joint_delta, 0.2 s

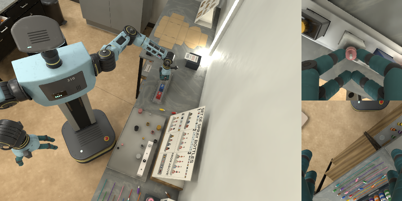R joints -19 131 45 121 132 -85 -38, 357 -202 399, 0 0 -100, 0 100 0, 112, tips 19 -66 131, 19 66 131, -19 66 131, -19 -66 131. L joints 99 133 -117 89 -96 70 -62, 101 666 87, 0 0 -100, 94 -35 0, 12, tips 19 13 131, 19 -15 131, -19 -7 129, -19 7 129. Torso joints 724. Base. Camera 711 15 1198, -37 35 -86, 51 85 13

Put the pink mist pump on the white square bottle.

R499500499502499502501500 L497499496476513492114488t500494498i500509497m500501500r500499500 T501 B500500500
